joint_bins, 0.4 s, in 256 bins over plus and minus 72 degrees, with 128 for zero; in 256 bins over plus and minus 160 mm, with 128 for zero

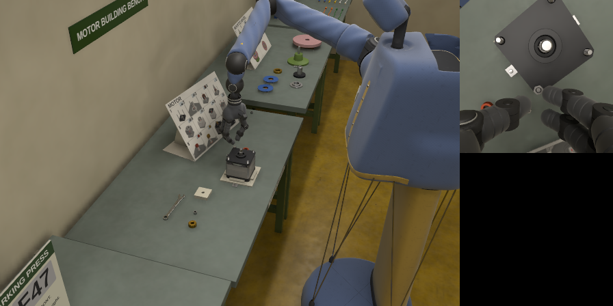R joints 106 35 -114 119 -71 4 135, 648 -135 158, 0 0 -100, 79 62 1, 11, tips 0 -17 177, 15 16 178, -15 16 178. Torso joints 750. Base. Camera 416 1676 1319, 11 -82 -56, -99 -14 0

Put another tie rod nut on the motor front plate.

132 128 123 128 132 130 55 20 128 128 128 128 128 128 128 128 128 129 128 128 128
